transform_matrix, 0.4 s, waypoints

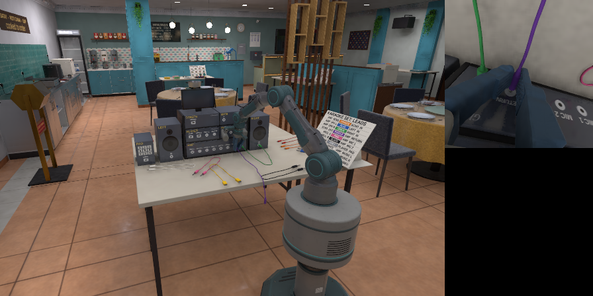R 688 242 846, 27 4 -96, -15 99 0, 10. Base. Camera -973 705 1511, 91 -20 -36, -22 -98 -1
matrix: -0.951 -0.150 0.270 0.688 -0.145 0.989 0.037 0.242 -0.273 -0.004 -0.962 0.846; gripper: 0.010
base: 0.000 0.000 0.000

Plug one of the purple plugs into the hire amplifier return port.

matrix: -0.950 -0.152 0.273 0.696 -0.147 0.988 0.039 0.244 -0.275 -0.003 -0.961 0.845; gripper: 0.006
